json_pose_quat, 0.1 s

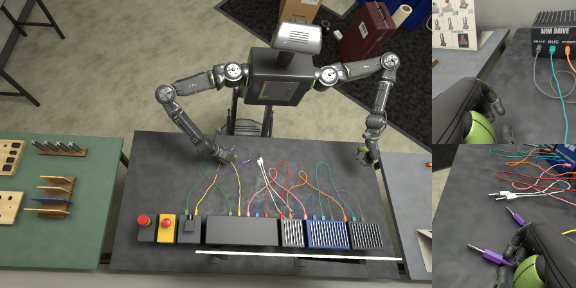R 302 -200 -3, -32 19 -93, 47 88 1, 5, tips 18 33 106, 18 62 108, 6 43 74, -10 40 66, -21 39 60. L 366 452 117, 24 -30 -92, -78 -63 0, 5, tips 18 -32 107, 18 -61 108, 7 -44 74, -10 -40 66, -22 -39 60. Base. Camera 790 -334 1258, -40 5 -92, -1 100 6
{"right": {"position": [0.302, -0.200, -0.003], "rotation": [0.182, -0.238, -0.953, -0.053], "gripper": 0.005, "thumb": [0.018, 0.033, 0.106], "index": [0.018, 0.062, 0.108], "middle": [0.006, 0.043, 0.074], "ring": [-0.010, 0.040, 0.066], "little": [-0.021, 0.039, 0.060]}, "left": {"position": [0.366, 0.452, 0.117], "rotation": [0.084, 0.884, -0.424, 0.176], "gripper": 0.005, "thumb": [0.018, -0.032, 0.107], "index": [0.018, -0.061, 0.108], "middle": [0.007, -0.044, 0.074], "ring": [-0.010, -0.040, 0.066], "little": [-0.022, -0.039, 0.060]}, "base": [0.000, 0.000, 0.000]}

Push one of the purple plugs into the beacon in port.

{"right": {"position": [0.302, -0.201, -0.005], "middle": [0.006, 0.044, 0.074]}, "left": {"middle": [0.006, -0.044, 0.073], "little": [-0.021, -0.039, 0.059]}, "base": [0.000, 0.000, 0.001]}
